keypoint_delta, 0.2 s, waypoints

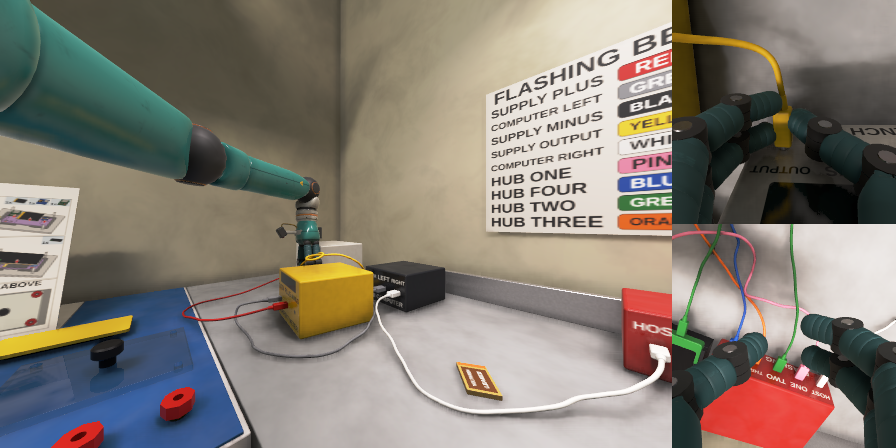R 361 -25 78, 0 100 0, -92 0 40, 21, tips 0 -19 146, 12 19 147, -12 19 147. L -76 139 589, 2 99 -12, -50 11 86, 4, tips 0 11 145, 12 -9 146, -12 -12 147. Base. Head 36 0. Camera 189, 0 0 100, 100 0 0

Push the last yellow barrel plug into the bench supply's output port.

R501501501504499498495499501t500500500i500500500m500500500 L504500503504499497499501505t500483491i500513495m500515494 B500500500 E500500
